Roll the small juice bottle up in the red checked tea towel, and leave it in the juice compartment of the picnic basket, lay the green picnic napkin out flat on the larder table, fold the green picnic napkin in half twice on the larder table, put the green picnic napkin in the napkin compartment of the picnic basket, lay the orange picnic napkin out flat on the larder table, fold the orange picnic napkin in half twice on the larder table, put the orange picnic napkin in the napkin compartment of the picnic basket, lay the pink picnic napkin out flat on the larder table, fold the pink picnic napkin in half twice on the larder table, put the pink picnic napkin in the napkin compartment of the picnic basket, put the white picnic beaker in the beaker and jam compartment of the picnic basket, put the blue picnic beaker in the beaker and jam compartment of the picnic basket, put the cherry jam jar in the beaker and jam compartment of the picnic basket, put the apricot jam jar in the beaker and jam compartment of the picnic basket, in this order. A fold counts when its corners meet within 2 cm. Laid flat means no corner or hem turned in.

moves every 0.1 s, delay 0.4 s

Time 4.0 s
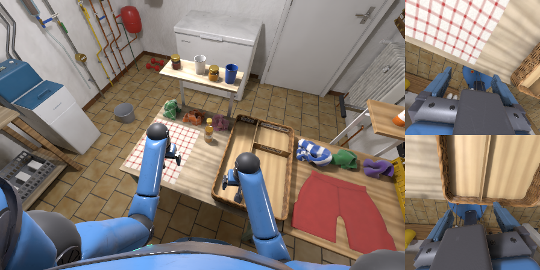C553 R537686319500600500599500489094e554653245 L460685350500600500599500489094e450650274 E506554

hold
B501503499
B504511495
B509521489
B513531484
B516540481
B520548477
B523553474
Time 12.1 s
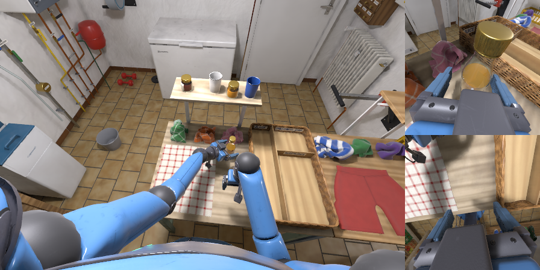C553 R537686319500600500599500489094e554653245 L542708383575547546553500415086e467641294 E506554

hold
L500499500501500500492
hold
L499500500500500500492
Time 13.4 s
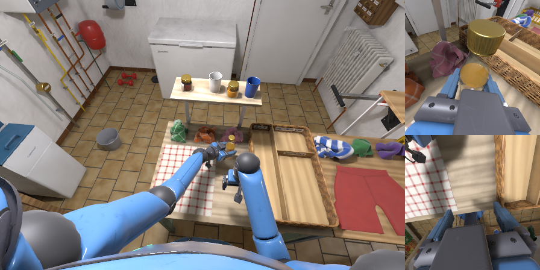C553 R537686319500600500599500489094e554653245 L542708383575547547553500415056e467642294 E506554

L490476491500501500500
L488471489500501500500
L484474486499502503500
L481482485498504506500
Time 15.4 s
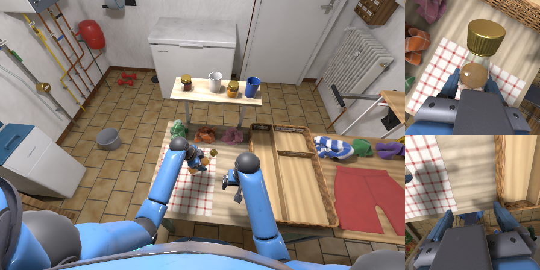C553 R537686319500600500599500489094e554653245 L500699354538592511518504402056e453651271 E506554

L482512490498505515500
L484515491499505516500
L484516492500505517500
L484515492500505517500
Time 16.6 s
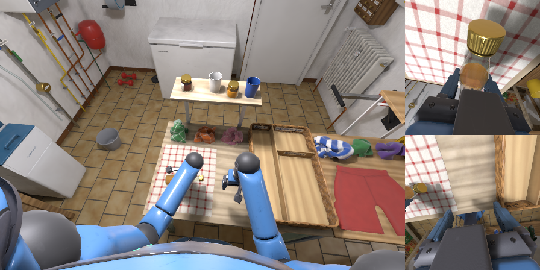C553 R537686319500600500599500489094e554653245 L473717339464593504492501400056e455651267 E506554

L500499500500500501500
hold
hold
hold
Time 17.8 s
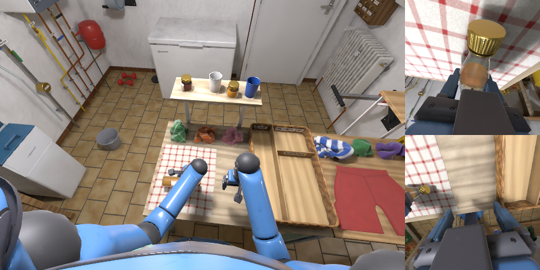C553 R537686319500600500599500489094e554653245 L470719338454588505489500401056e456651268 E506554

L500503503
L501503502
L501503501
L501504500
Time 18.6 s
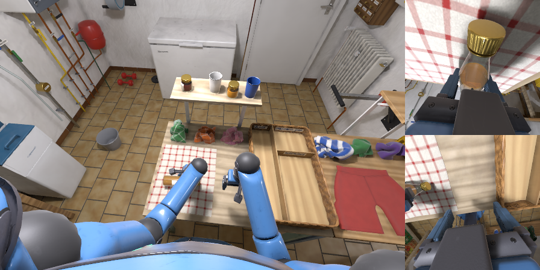C553 R537686319500600500599500489094e554653245 L470724340454588505489500401056e457651271 E506554

L500498499
hold
hold
L500499500
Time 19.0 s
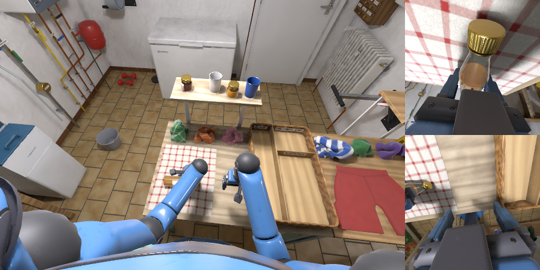C553 R537686319500600500599500489094e554653245 L470725341453588505489500401056e458650272 E506554

hold
hold
L499500500500500500518
hold
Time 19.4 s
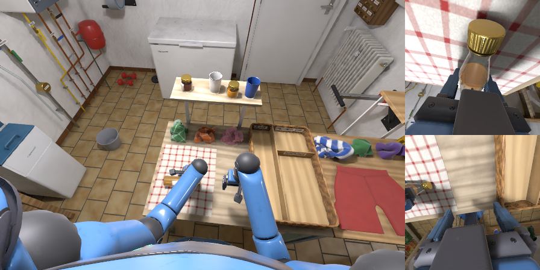C553 R537686319500600500599500489094e554653244 L470725340453588505489500401056e457650271 E506554

hold
hold
hold
hold
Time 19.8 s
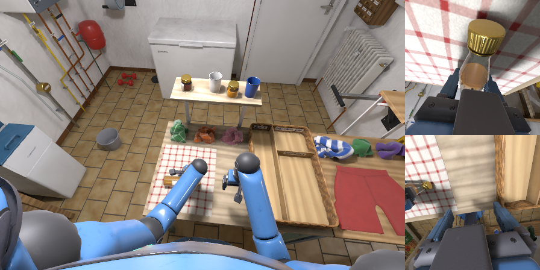C553 R537686319500600500599500489094e554653245 L470725341453588505489500401056e457650272 E506554

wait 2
L500499500
R499501499 L501497500
R498502498 L502494500
R497504497 L503489499
R495507495 L505481499
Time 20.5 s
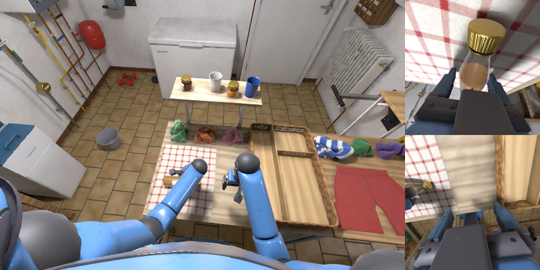C553 R537686319500600500599500489094e554653245 L470725341453588505489500401074e457650272 E506554

R493509493 L507474499
R491510493 L507472499
R491510493 L507473499500500500500
R493508494 L505479499
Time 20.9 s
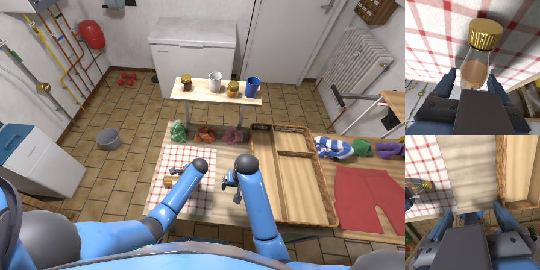C553 R536687318500600500599500489094e554653244 L470722341453588505489500401074e457651271 E506554

R496505496 L503486500
R499502498 L501492500
R499501499500500501500 L501496500
hold
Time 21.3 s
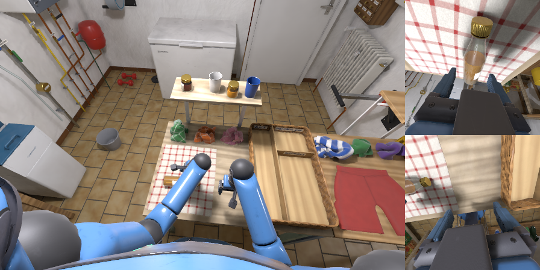C553 R532692315500600500599500489094e555653241 L474709340454589506489500401074e457651270 E506554

hold
hold
R500500500500500500460 L499499500500500500492
R500500499500500500460 L499500499500499499500
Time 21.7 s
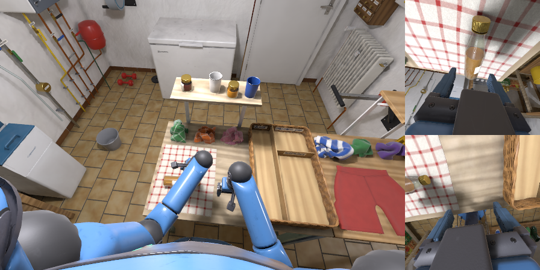C553 R531693314500600500599500489094e555653240 L474706340454588505489500401074e457651270 E506554

R498501499500500500460 L498500497501496498500
R496502498 L496500496502493498500
R493504497500500500460 L493499494502490496492
R491505497 L491499492502487495500
R491505497 L491499491503486495492
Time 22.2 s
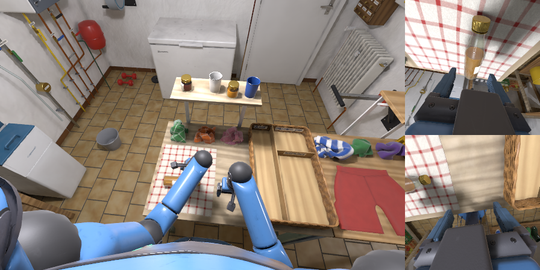C553 R531693314499600500599501489094e555653240 L474706340454589505490500400074e457651270 E506554

R491505497 L491499490503485495500
R491505496 L491498490503485494497
R490505496 L490498491503485494500
R490505496 L490498491503485494500
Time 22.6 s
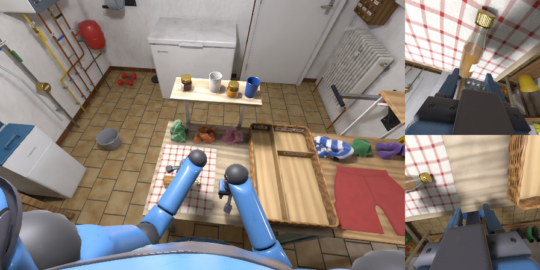C553 R528695313500600500599500489050e556653239 L471706337460591501507504400054e455651268 E506554

R491505497 L491499491503485495500
R491505497 L491499491503485495500
R490505497 L490499491503484494500
R490505497 L491499491503485494500
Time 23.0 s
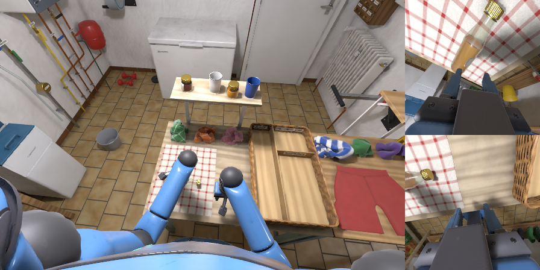C553 R523698311500600500599500489050e556653239 L467705333469595497531507405050e451652263 E506554

R491505496 L491499491503485495500
R491505496 L491498491503485494500
R490505496 L491498491503485494500
R490505497 L491498491504484494500
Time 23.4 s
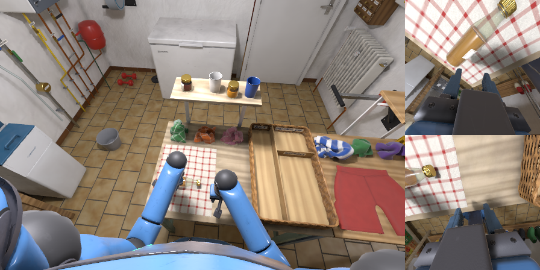C553 R519700310500600500599500489050e556653239 L462705329478597495553507416050e448653257 E506554

R490505497 L491498491504484494500
R490506497 L490499491503485495500
R490506496 L490500492503485495500
R487509496 L491504490502485496500
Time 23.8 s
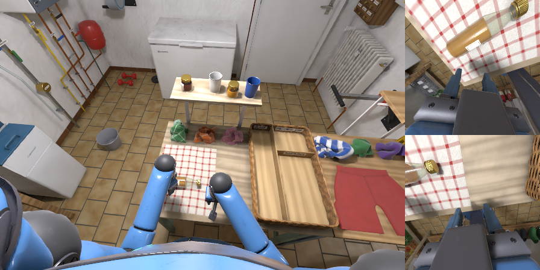C553 R514703308500600500599500489050e556653240 L458704325490599496574505433050e446652249 E506554

R484512496 L492510488502485497500
R481514495 L492515486501485498500
R478515496500500500500 L491518484500485499500
R477517496 L491521483500485500500
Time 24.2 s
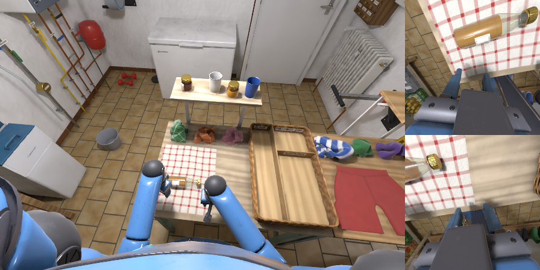C553 R510706307500600500599500489050e556653241 L454704321498600499587502450050e446652243 E506554

R477519496 L492523483501485500500
R482518497 L494522487500488500500
R488517498 L496520491500492500500
R493517498 L498518495500496500500
